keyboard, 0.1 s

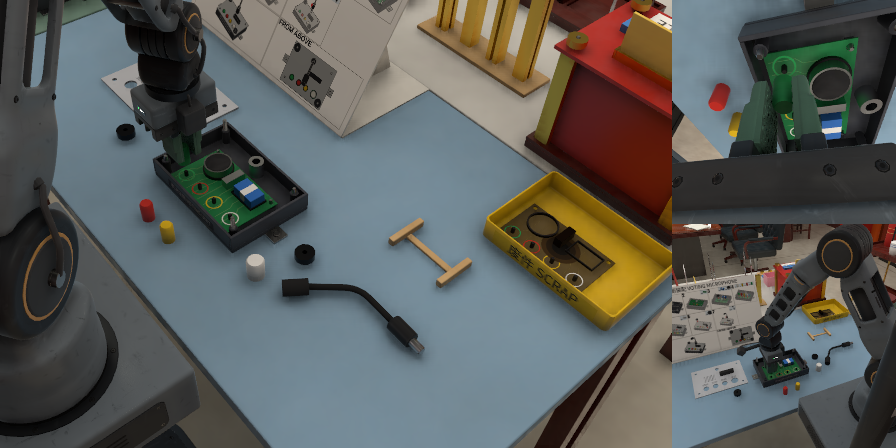R -180 715 763, 0 100 1, 76 0 65, 16. Base. Camera 787, 3 75 66, 100 -4 0

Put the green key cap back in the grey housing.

> d2 f5 s1 x16
